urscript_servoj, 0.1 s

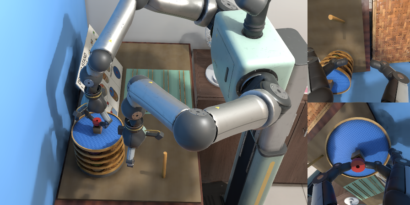R joints 112 4 -121 79 -65 26 -152, 583 -19 236, 0 0 -100, 73 -68 0, 27, tips 0 -25 129, 23 78 145, 0 19 130, -23 78 145. L joints 118 34 -117 119 -70 14 60, 463 161 250, 0 0 -100, 36 93 0, 50, tips 0 35 131, 23 -103 129, 0 -33 132, -23 -103 129. Torso joints 854. Camera 559 983 1332, -13 -69 -71, -99 16 2
servoj([1.9492, 0.0749, -2.1093, 1.3846, -1.1382, 0.4579, -2.6552]) # right
rq_move(201) # right
set_thumb([0.000, -0.025, 0.129]) # right
set_index([0.023, 0.078, 0.145]) # right
set_middle([0.000, 0.019, 0.130]) # right
set_ring([-0.023, 0.078, 0.145]) # right
servoj([2.0517, 0.6020, -2.0430, 2.0724, -1.2192, 0.2486, 1.0521]) # left
rq_move(154) # left
set_thumb([0.000, 0.035, 0.131]) # left
set_index([0.023, -0.103, 0.129]) # left
set_middle([0.000, -0.033, 0.132]) # left
set_ring([-0.023, -0.103, 0.129]) # left
set_torso([0.854])

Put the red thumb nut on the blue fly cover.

servoj([1.9461, 0.0772, -2.1106, 1.3869, -1.1352, 0.4532, -2.6547]) # right
rq_move(230) # right
set_thumb([0.000, -0.020, 0.127]) # right
set_index([0.023, 0.079, 0.145]) # right
set_middle([0.000, 0.010, 0.125]) # right
set_ring([-0.023, 0.079, 0.145]) # right
rq_move(153) # left
